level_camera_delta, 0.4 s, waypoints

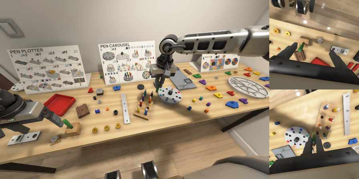R 129 330 359, 0 100 0, -99 0 -12, 12. L -351 345 141, 0 100 0, -98 0 -21, 110. Base. Head -12 45. Camera 1267, 0 71 71, 100 0 0

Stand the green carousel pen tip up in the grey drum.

R561509568500500500488 L500500500 B500500500
